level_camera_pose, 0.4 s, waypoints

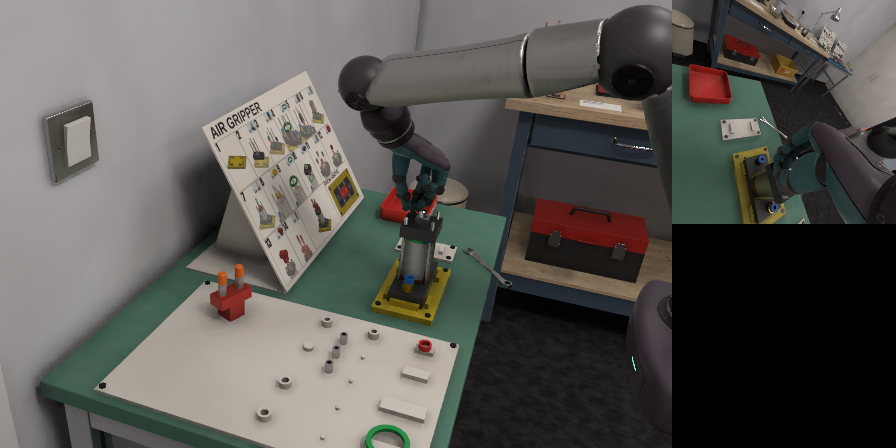R 152 436 943, 0 100 0, 90 -1 43, 3, tips 15 37 124, 24 56 126, 6 54 125, -10 40 66, -21 39 59. Base. Camera 588, 3 46 89, 100 -6 0
R538609486500600500590499543003t500500500i500500500m500500500r500500500l500500500 B500500500

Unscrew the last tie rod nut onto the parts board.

R538609486500600501557499582000t500508497i499493497m500497498r500500496l501501495 B500500499
